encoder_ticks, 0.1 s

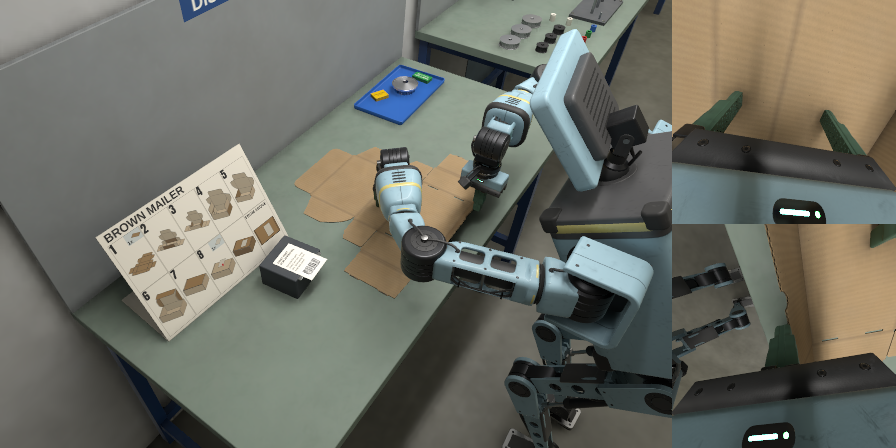R joints 138 13 -91 107 104 -88 3, 408 8 87, -1 -1 -100, 100 1 -1, 0. L joints 122 22 -87 74 93 -84 -37, 612 88 16, 0 -17 -99, -100 -1 0, 109. Torso joints 305. Base. Camera 82 1071 1102, 42 -55 -72, -81 -59 -2
3614,2197,1008,3265,3236,1045,2081,0,3432,2296,1063,2888,3111,1088,1622,109,305,0,0,2048

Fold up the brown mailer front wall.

3603,2191,998,3171,3214,1040,1997,0,3423,2298,1057,2898,3102,1101,1624,110,303,0,0,2048
